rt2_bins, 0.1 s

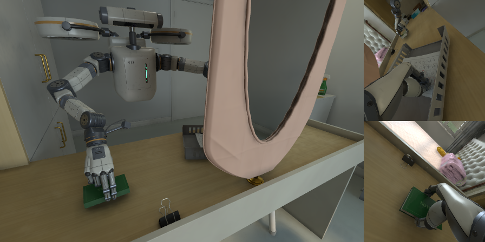R 595 -233 37, 3 0 -100, 100 0 3, 67, tips 16 10 124, 24 91 126, 6 92 125, -10 41 57, -21 41 52. L 420 339 19, 2 -5 -100, -22 97 -5, 0, tips 16 -43 124, 25 -48 125, 7 -48 126, -10 -43 56, -22 -42 51. Camera 1089 -229 438, -83 43 -36, 45 89 2

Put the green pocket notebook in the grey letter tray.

0 124 141 140 128 128 136 117 128 128 128 128 128 128 128 128 128 128 128 128 128 129 127 128 128 128 128 128 128 255 128 128 128 128 128 128 128 128 128 128 128 128 128 128 128
